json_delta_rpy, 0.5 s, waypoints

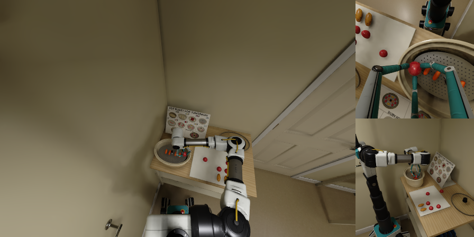R 481 -59 142, -7 -20 -98, 35 91 -21, 34, tips 0 -23 198, 20 12 199, -20 12 199. Base. Camera 51 -5 1194, 61 0 -79, 0 -100 0

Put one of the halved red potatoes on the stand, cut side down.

{"arm": {"position": {"x": 2.7, "y": 7.3, "z": -48.8}, "rotation": {"roll": -0.3, "pitch": -0.3, "yaw": 0.0}, "grip": 0.11, "thumb": {"thumb_x": 0.0, "thumb_y": 8.3, "thumb_z": -2.2}, "index": {"index_x": -11.6, "index_y": -6.6, "index_z": -3.6}, "middle": {"middle_x": 11.0, "middle_y": -8.0, "middle_z": -4.0}}, "base": {"forward": 0.1, "left": -0.1, "turn_left": 0.0}}
